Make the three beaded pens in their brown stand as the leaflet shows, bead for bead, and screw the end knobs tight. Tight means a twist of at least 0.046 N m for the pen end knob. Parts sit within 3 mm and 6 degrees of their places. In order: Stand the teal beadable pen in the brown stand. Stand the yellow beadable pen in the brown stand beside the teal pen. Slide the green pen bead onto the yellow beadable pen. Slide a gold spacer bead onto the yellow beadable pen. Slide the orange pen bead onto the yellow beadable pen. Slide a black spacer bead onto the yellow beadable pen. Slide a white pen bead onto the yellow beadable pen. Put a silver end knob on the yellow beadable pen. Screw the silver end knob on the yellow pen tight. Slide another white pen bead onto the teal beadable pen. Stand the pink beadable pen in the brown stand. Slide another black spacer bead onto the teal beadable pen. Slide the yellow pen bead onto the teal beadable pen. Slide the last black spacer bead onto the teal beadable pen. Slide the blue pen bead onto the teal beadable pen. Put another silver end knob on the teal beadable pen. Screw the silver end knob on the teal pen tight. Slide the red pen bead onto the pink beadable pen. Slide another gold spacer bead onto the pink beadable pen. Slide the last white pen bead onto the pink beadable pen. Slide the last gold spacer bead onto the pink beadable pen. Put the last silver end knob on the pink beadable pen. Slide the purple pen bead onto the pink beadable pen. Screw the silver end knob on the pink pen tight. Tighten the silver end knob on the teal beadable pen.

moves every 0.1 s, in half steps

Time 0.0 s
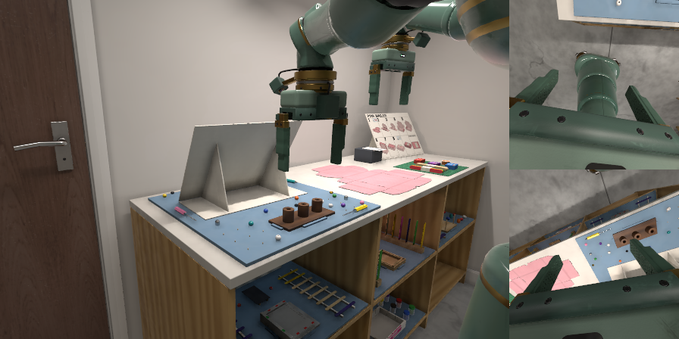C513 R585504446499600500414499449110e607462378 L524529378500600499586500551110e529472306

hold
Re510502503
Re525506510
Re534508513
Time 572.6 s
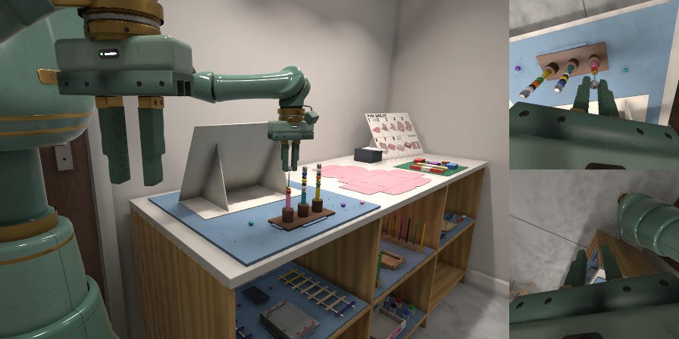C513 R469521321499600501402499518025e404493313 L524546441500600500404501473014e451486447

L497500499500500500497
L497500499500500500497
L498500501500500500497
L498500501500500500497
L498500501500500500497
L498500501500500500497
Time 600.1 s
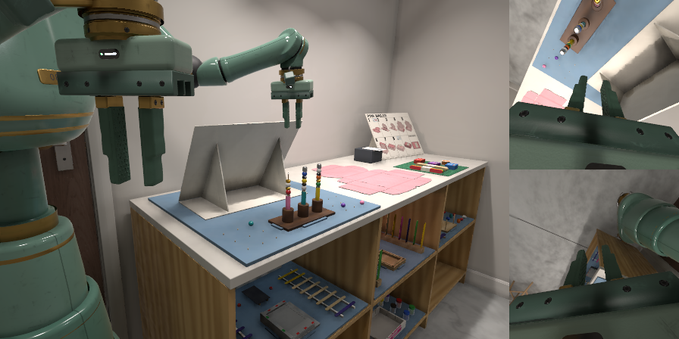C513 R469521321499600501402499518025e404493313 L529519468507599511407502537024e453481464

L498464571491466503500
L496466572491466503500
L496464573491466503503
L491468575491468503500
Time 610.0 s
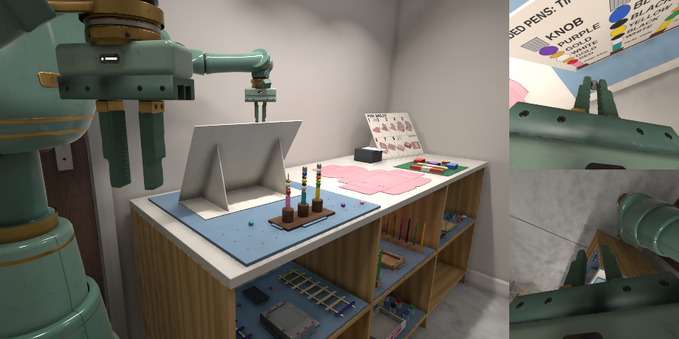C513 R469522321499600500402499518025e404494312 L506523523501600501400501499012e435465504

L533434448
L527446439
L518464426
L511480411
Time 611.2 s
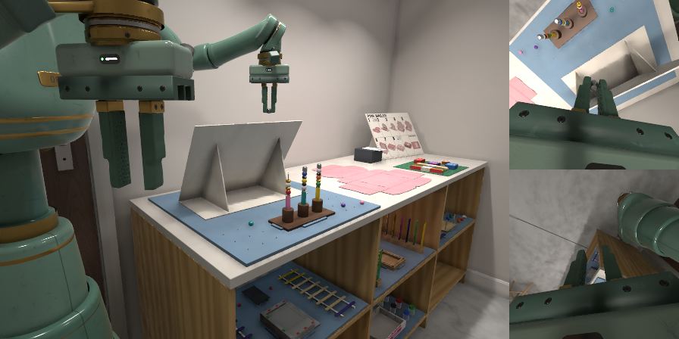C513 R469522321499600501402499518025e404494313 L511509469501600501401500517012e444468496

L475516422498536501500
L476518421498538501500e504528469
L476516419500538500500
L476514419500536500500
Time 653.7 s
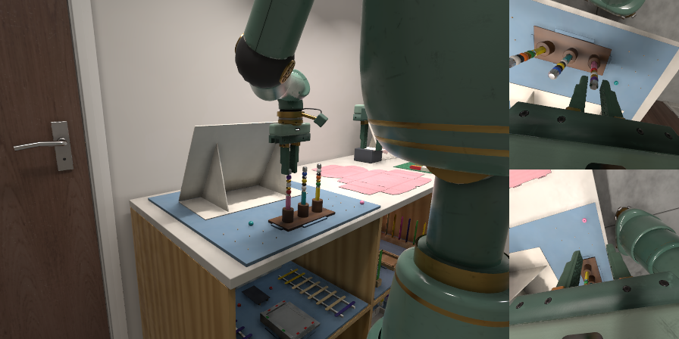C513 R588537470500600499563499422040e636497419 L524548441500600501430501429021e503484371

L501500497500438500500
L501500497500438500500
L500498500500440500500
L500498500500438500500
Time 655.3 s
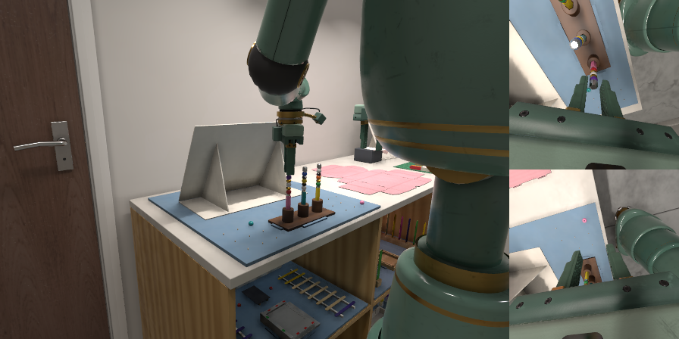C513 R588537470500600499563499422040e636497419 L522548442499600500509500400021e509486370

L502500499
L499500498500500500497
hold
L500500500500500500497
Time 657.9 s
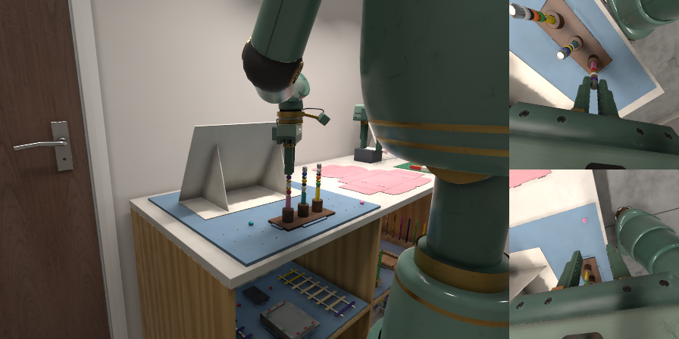C513 R588537470500600499563499422040e636497419 L523548442500600500466500406013e506485371

L501498497502574499500
L502498499500574500500
L500500500500576500500
L500500500500574500500
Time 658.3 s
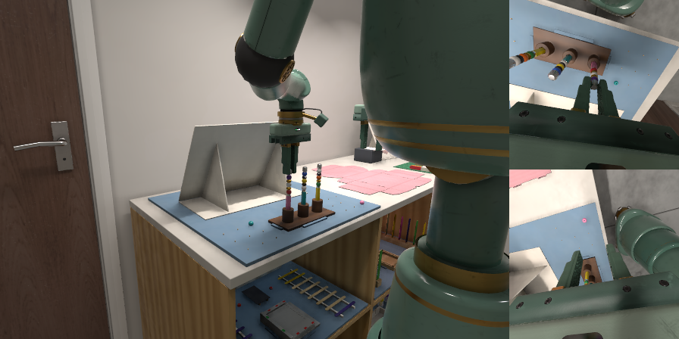C513 R588537470500600499563499422040e636497419 L524548441500600500421500439013e503483371

L499498498500574500500
L499498498499574498500
L500500500499576498500
L500500500500574500500
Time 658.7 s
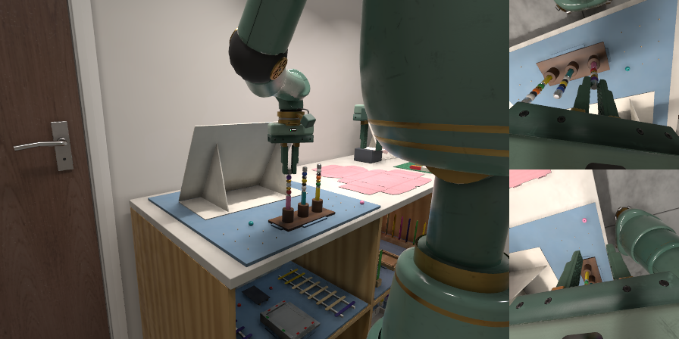C513 R588537470500600499563499422040e636497419 L524548440501600500401501490013e501481372

L499498498500574500500
L501498497500574500500
L500500500500558500500
L500500500499528498500
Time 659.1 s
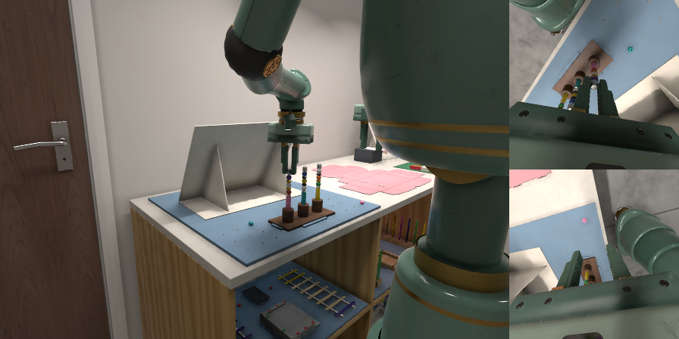C513 R588537470500600499563499422040e636497419 L524548439500600500408500540013e499480373

hold
hold
L500500500500500500508
hold
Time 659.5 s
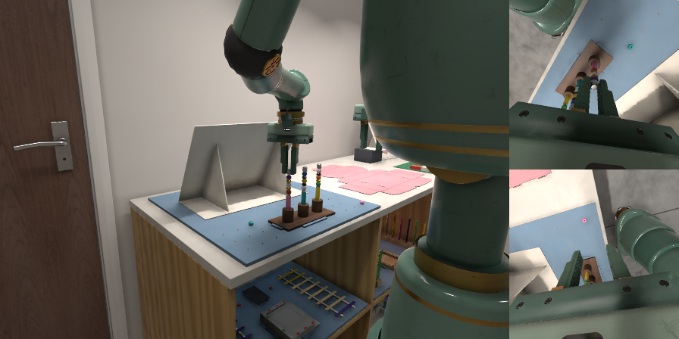C513 R588537470500600499563499422040e636497419 L524548439501600500410501543015e499480373

hold
hold
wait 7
L499498498500486500500
L499498498500462500500
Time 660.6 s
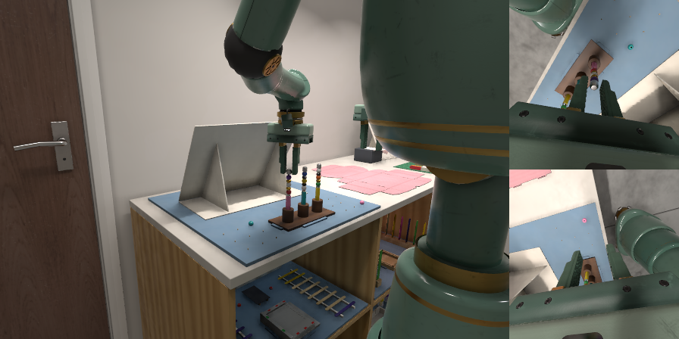C513 R588537470500600499563499422040e636497419 L524548439501600500408501539021e499480373

L500500500500444500500
L502500499500438500500
L502498499500438500500
L500498500500440500500
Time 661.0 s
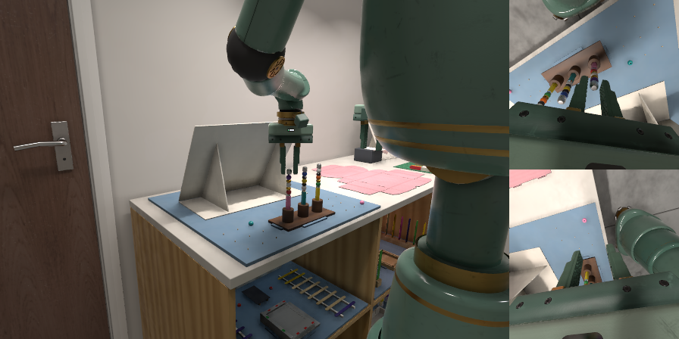C513 R588537470500600499563499422040e636497419 L524548440501600500400501496021e500481372

L500500500500438500500
L500500500501438502500
L500500500501438502500
L500500500500452500500
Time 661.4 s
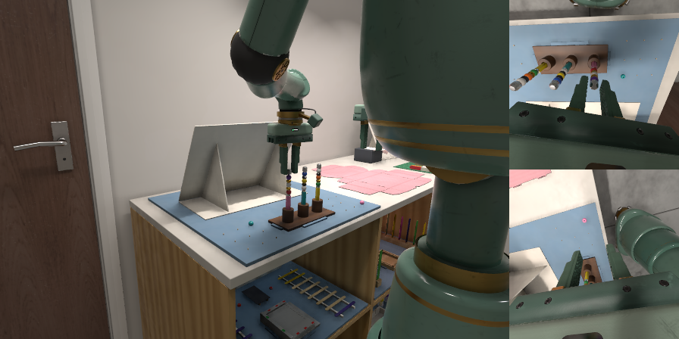C513 R588537470500600499563499422040e636497419 L524548441501600501412501452021e502482372

L500500500500476500500
hold
hold
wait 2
L499498498
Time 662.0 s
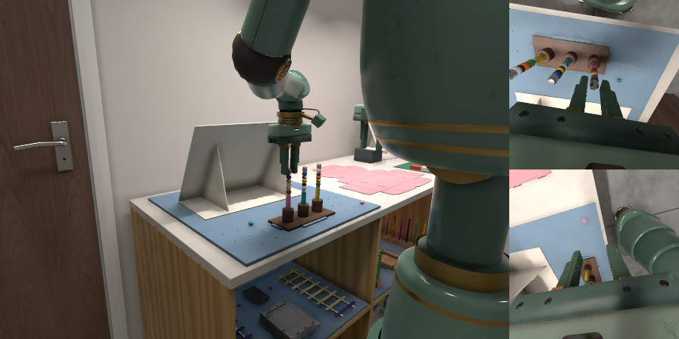C513 R588537470500600499563499422040e636497419 L524548441501600501418501443021e502483372

hold
hold
hold
L500500500500500500497
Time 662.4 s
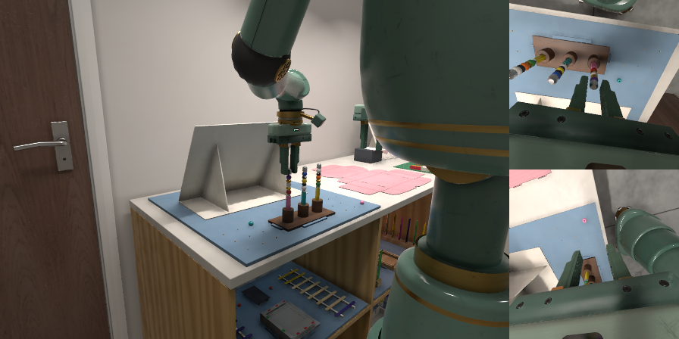C513 R588537470500600499563499422040e636497419 L524548441501600501418501443019e502483371

hold
L500500500500500500497
hold
L502498499500500500497
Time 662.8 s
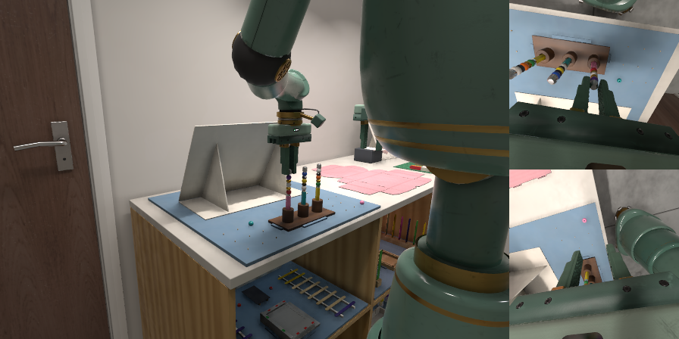C513 R588537470500600499563499422040e636497419 L524548441501600500418501443015e502483372

hold
L500498500500500500497
L499500498
hold
hold
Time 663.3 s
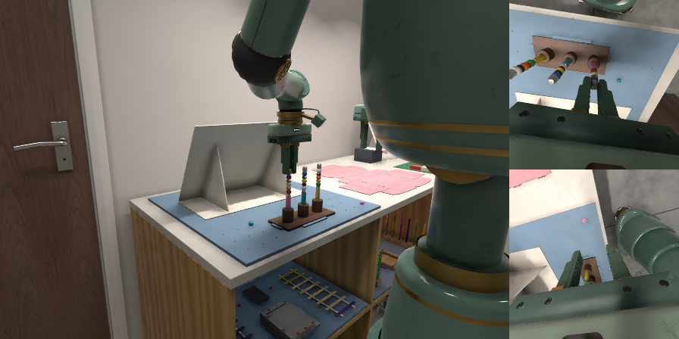C513 R588537470500600499563499422040e636497419 L524548441501600501418501443012e502483371

hold
hold
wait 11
L500498500500514500500
L500498500500538500500
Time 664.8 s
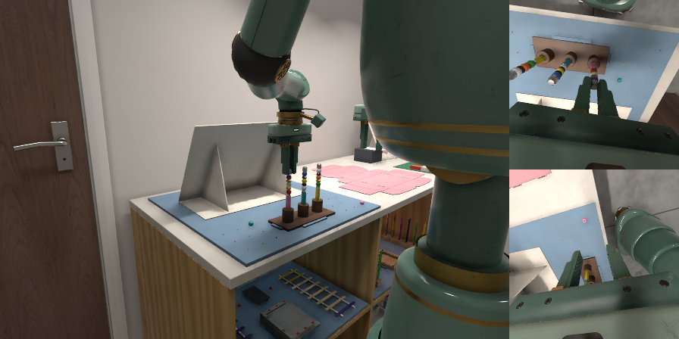C513 R588537470500600499563499422040e636497419 L524548441501600501416501446012e502482372

L500500500500556500500
L500500500500562500500
L499498498500562500500
L499498498500562500500
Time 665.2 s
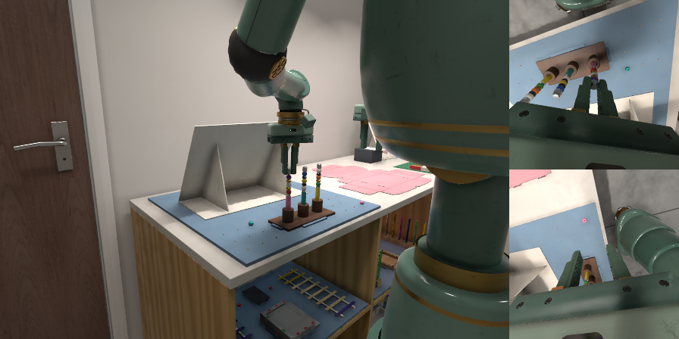C513 R588537470500600499563499422040e636497419 L524548440501600500401501487012e500481372

L500498500500562500500
L500498500500562500500
L500500500500562500500
L500500500500548500500
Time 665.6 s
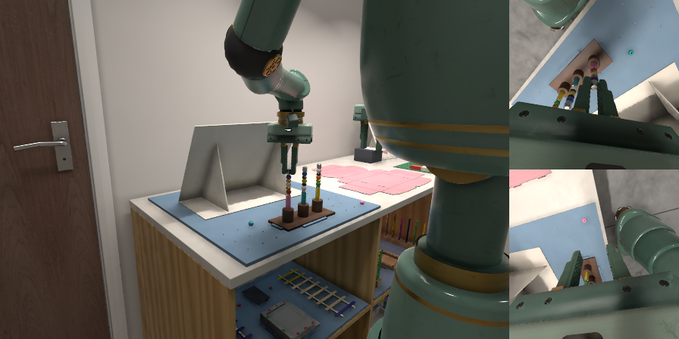C513 R588537470500600499563499422040e636497419 L524548440501600500406501533012e499480373

L499498498500524500500
hold
hold
hold
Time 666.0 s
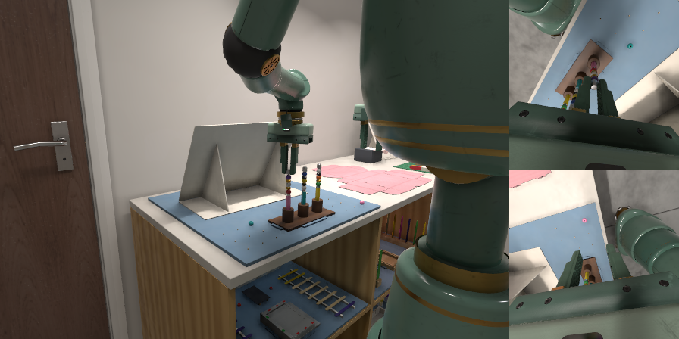C513 R588537470500600499563499422040e636497419 L523548440501600500410501543012e498479373

L500500500500500500508
hold
hold
hold
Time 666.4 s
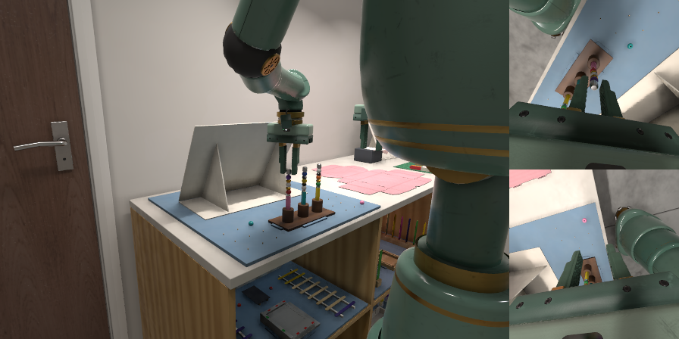C513 R588537470500600499563499422040e636497419 L523548440501600500410501543020e498479373

hold
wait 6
L501498497500486500500
L501498497500462500500
L500500500500444500500
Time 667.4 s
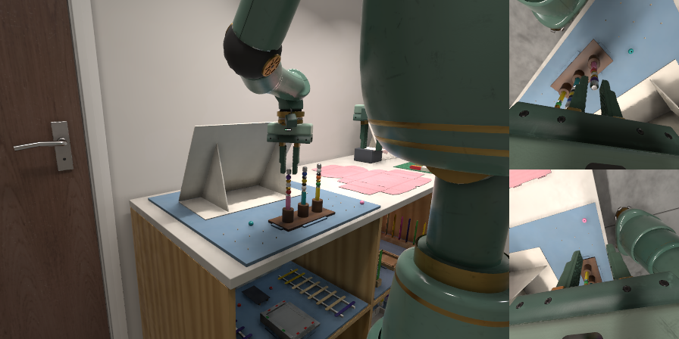C513 R588537470500600499563499422040e636497419 L524548440501600500403501526020e499480373

L500500500500438500500
L500498500500438500500
L502498499500438500500
L502500499500438500500
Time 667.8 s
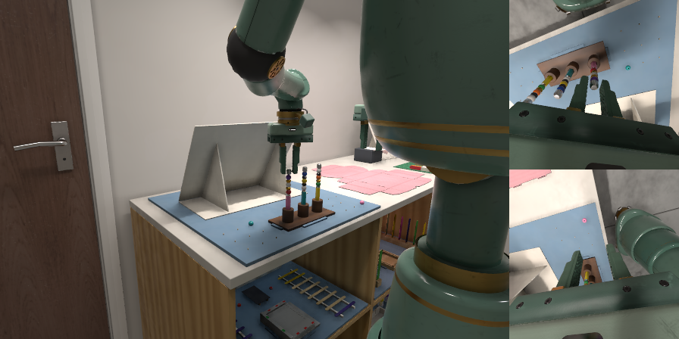C513 R588537470500600499563499422040e636497419 L524548440501600500402501479020e500481372

L500500500501438502500
L499500498501440502500
L500498500500438500500
L500500500500438500500
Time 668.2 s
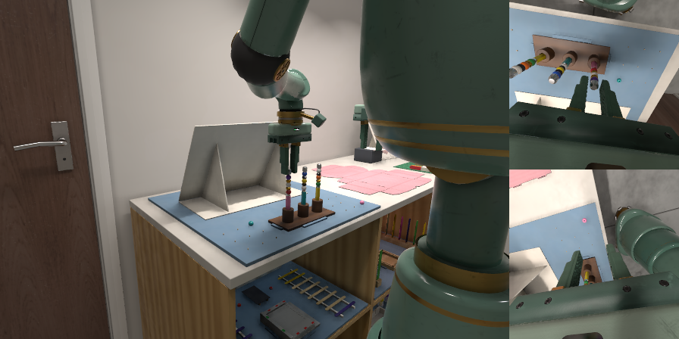C513 R588537470500600499563499422040e636497419 L524548441500600501422501438020e502482372

L500500500500438500500
L500500500500438500500
L500498500500438500500
L501500497500438500500
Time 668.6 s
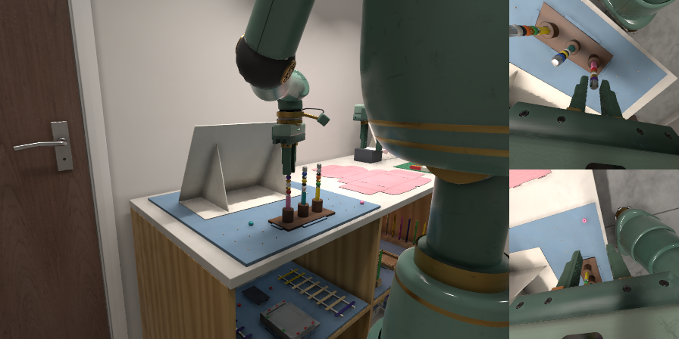C513 R588537470500600499563499422040e636497419 L523548442500600501458501409020e504484371

L501500497500438500500
L500500500498440501500
L500498500498438501500
L500500500500452500500
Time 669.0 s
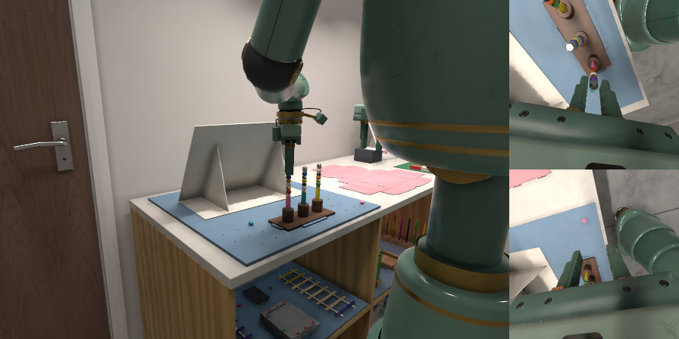C513 R588537470500600499563499422040e636497419 L523548442500600500502500400020e506485370

L500500500501478502500
hold
L500498500500500500500
hold
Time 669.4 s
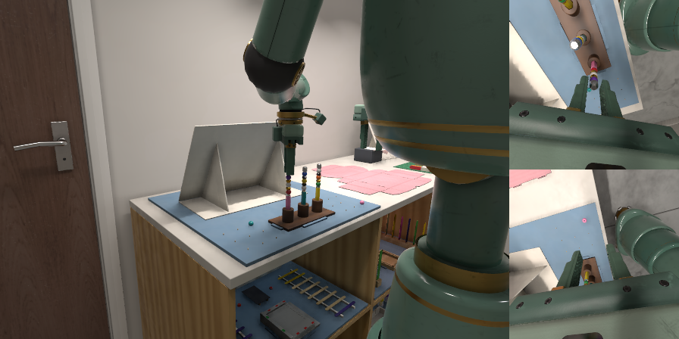C513 R588537470500600499563499422040e636497419 L522548442499600500508500400020e507485370

hold
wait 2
L500500500500500500497
L500500500500500500497
L502498499500500500497
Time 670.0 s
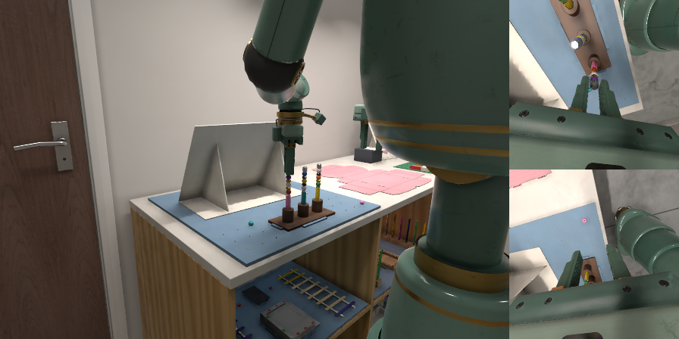C513 R588537470500600499563499422040e636497419 L522548442500600500508500400015e507485370

hold
L499500498500500500497
L499500498
L499500498500500500497
hold
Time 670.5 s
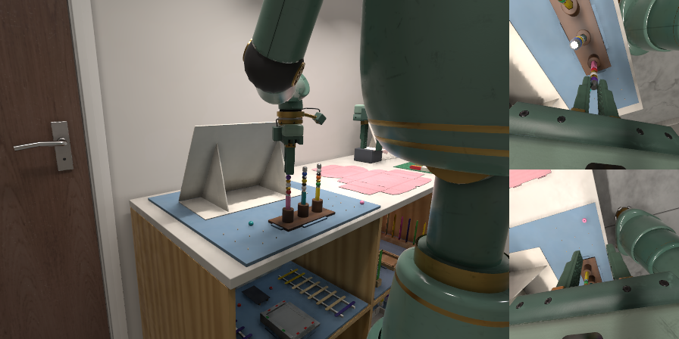C513 R588537470500600499563499422040e636497419 L522548442500600500508500400013e507485370

L500500500500500500497
L500500500500500500497
L500500500500500500497
L500500500500500500497
L502500499500500500497
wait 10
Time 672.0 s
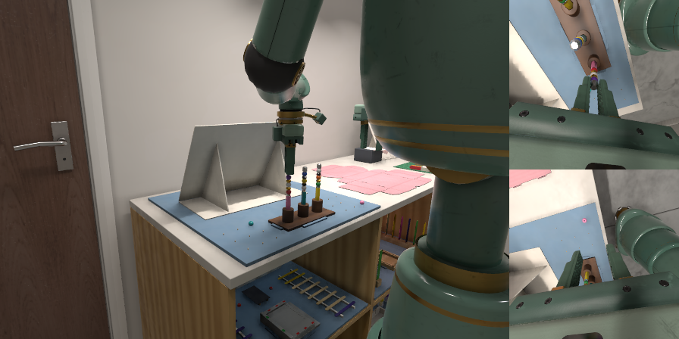C513 R588537470500600499563499422040e636497419 L523548442499600500508500400013e507485370

L499500498500516500500
L499500498500546500500
L500500500500568500500
L500500500500576500500
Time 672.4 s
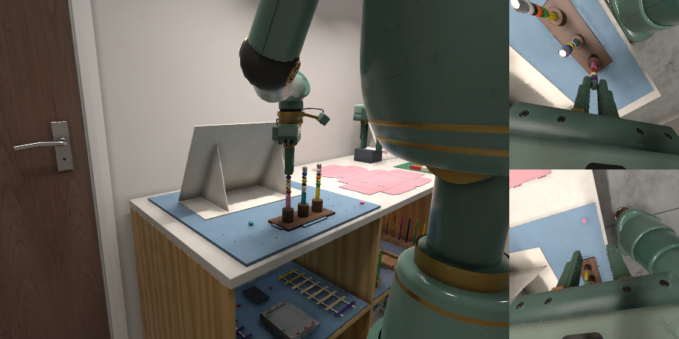C513 R588537470500600499563499422040e636497419 L523548442499600500472500404013e505484371

L499500498500574500500
L499500498500574500500
L499500498499574498500
L500500500499574498500
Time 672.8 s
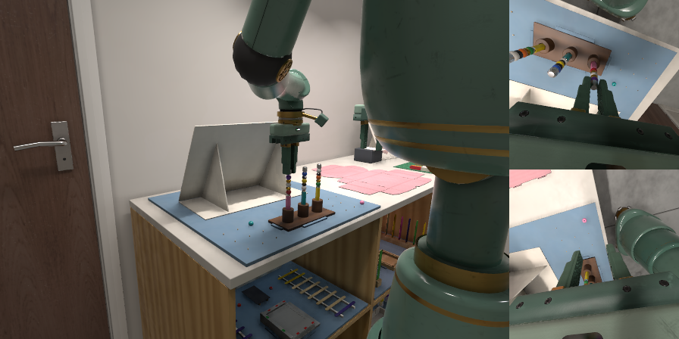C513 R588537470500600499563499422040e636497419 L524548441500600500425500433013e502483372

L500500500500576500500
L499500498500576500500
L499500498500574500500
L500500500500572500500
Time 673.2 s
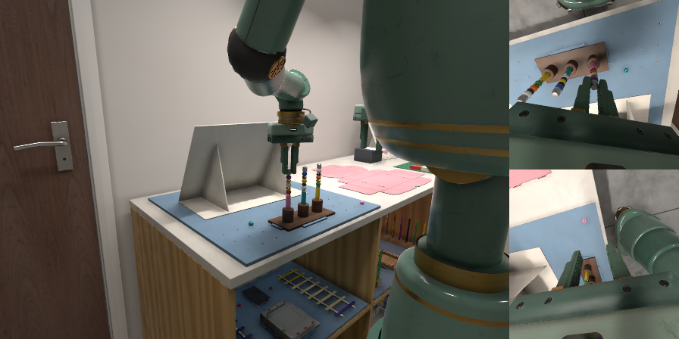C513 R588537470500600499563499422040e636497419 L524548440500600500401500483013e500481373

L500500500500574500500
L497500499500576500500
L498500501500576500500
L500500500499556498500
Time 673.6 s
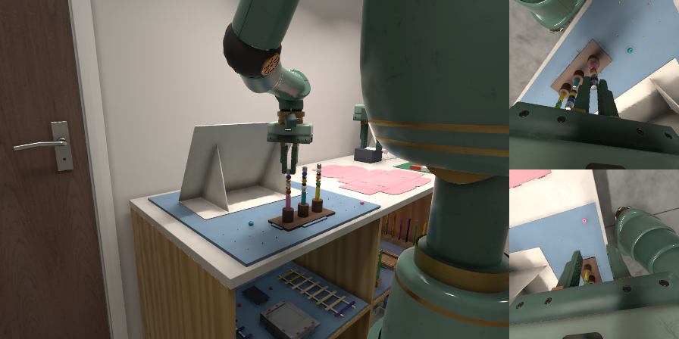C513 R588537470500600499563499422040e636497419 L523548440500600500407500537013e498479374

L499500498499526498500
hold
hold
L500500500500500500508
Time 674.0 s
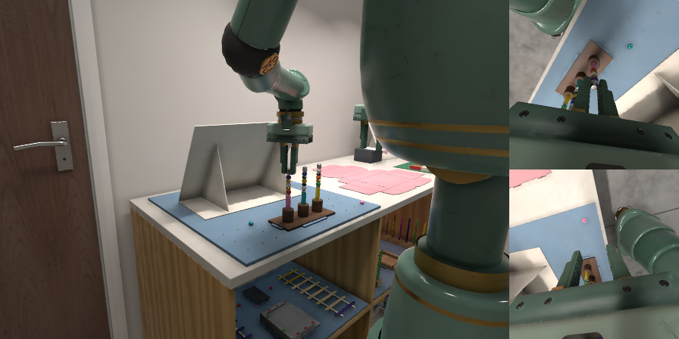C513 R588537470500600499563499422040e636497419 L523548439501600500410501543013e498479374

hold
hold
hold
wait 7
L499498498500486500500
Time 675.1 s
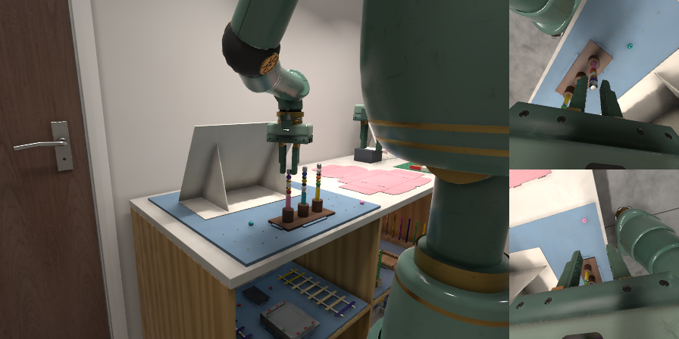C513 R588537470500600499563499422040e636497419 L523548440501600500410501543021e498479374

L502498499500462500500
L502500499500444500500
L500500500500438500500
L500500500500438500500
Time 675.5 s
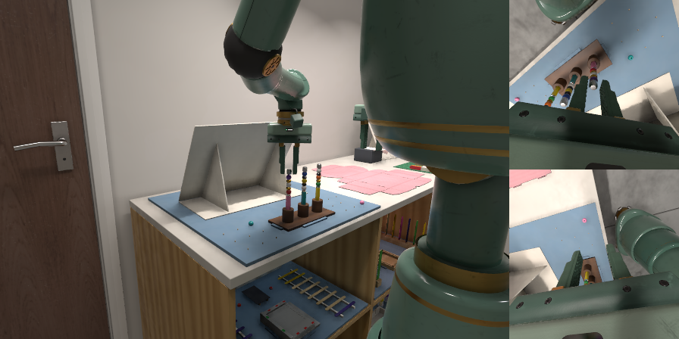C513 R588537470500600499563499422040e636497419 L524548440501600500400501509021e499480373

L500500500500438500500
L502500499500438500500
L502498499500438500500
L502498499500438500500
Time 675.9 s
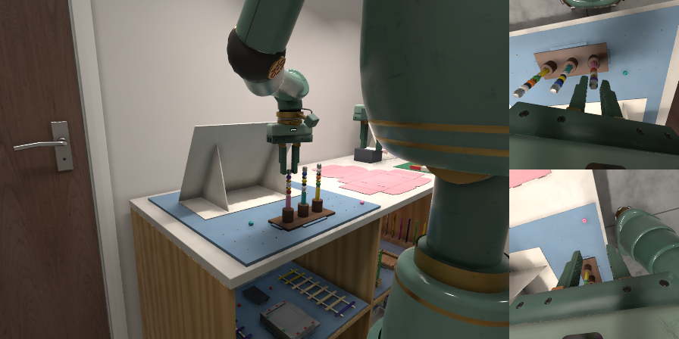C513 R588537470500600499563499422040e636497419 L524548441501600500407501463021e500481372

L500500500501452502500
L500500500501478502500
hold
hold
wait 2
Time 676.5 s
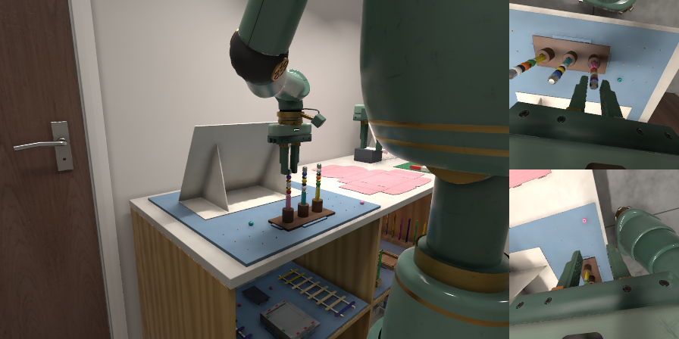C513 R588537470500600499563499422040e636497419 L524548441500600501417501444021e501482372

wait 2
L499498498500500500497
L499498498500500500497
L500500500500500500497
hold
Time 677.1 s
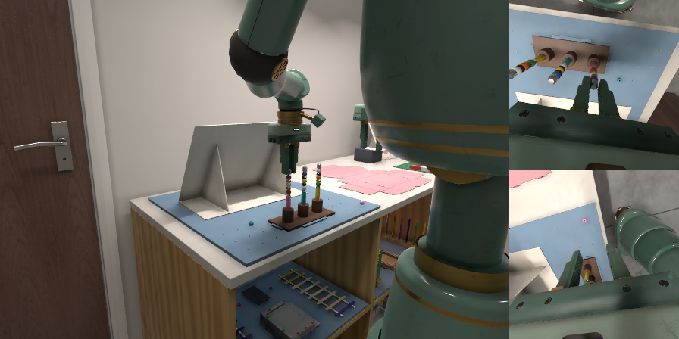C513 R588537470500600499563499422040e636497419 L523548441500600501417501444015e501482372

L500500500500500500497
hold
L499498498500500500497
hold
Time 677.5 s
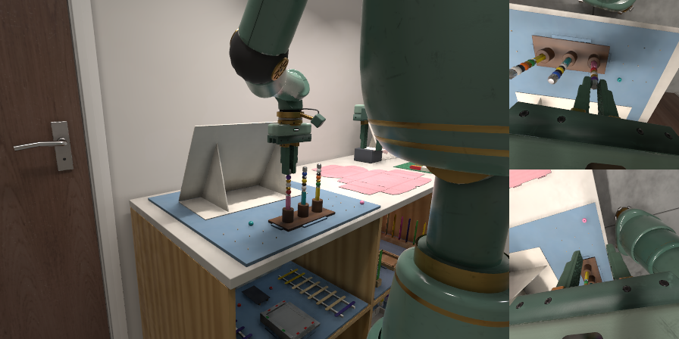C513 R588537470500600499563499422040e636497419 L523548441500600501417501444013e501482372

hold
L500500500
hold
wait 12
L500498500500514500500
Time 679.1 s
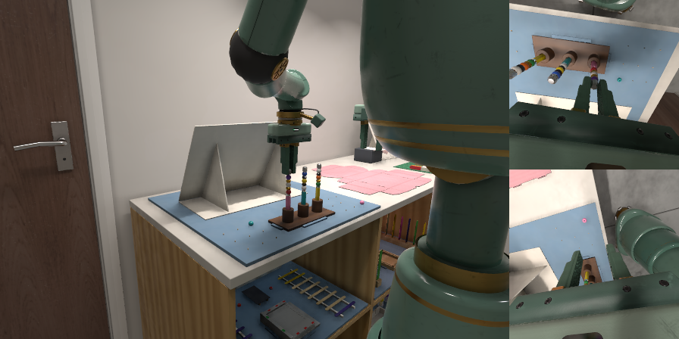C513 R588537470500600499563499422040e636497419 L523548441500600501417501445013e501482372

L500498500500538500500
L500500500500556500500
L499500498500562500500
L499500498500562500500
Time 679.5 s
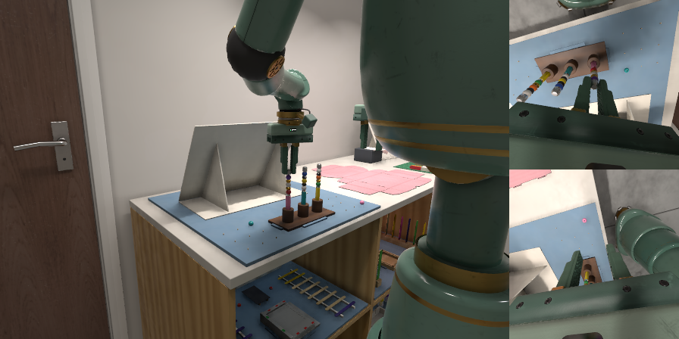C513 R588537470500600499563499422040e636497419 L524548440501600500402501482013e500481373

L500498500500562500500
L500498500500562500500
L500498500500562500500
L502500499500560500500
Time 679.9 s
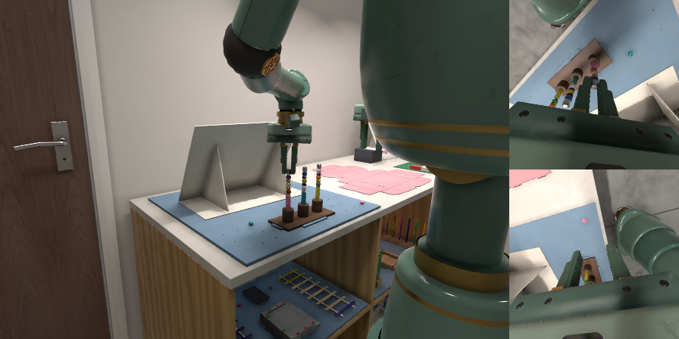C513 R588537470500600499563499422040e636497419 L524548440501600500404501528013e498479374

L499500498500548500500
hold
L500498500500506500500
hold
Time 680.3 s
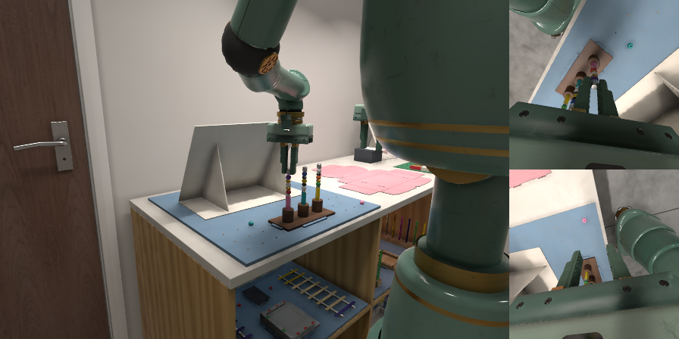C513 R588537470500600499563499422040e636497419 L523548440501600500410501544013e498479374

hold
L499500498500500500508
hold
hold
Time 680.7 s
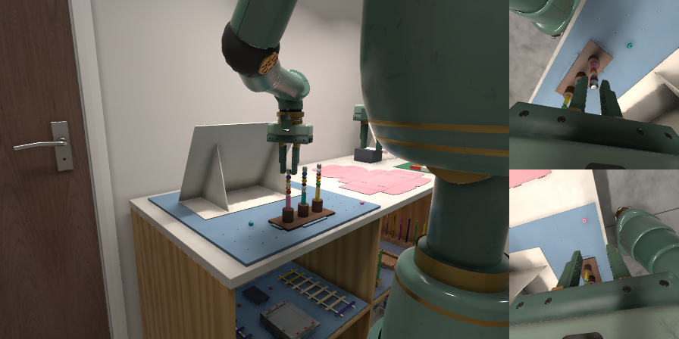C513 R588537470500600499563499422040e636497419 L523548440501600500410501544021e498479374

hold
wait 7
L500498500500486500500
L500498500500462500500
L502500499500444500500
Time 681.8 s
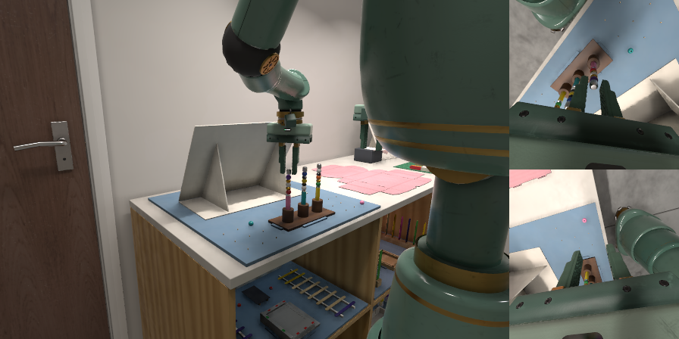C513 R588537470500600499563499422040e636497419 L523548440501600500405501532021e498479374

L502500499500438500500
L502498499500438500500
L502500499500438500500
L500500500500438500500
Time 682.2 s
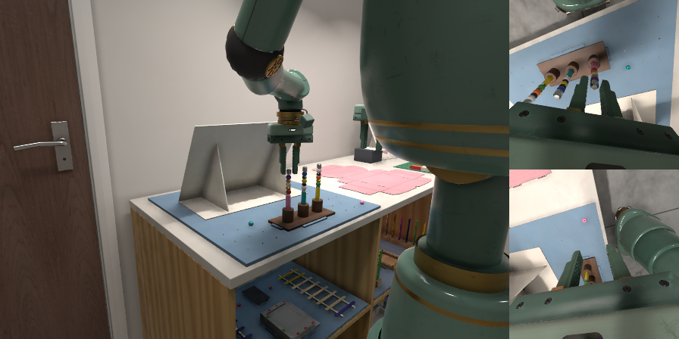C513 R588537470500600499563499422040e636497419 L524548441501600500402501480021e500480373

L500500500501438502500
L500498500501438502500
L501498497500440500500
L499500498500438500500
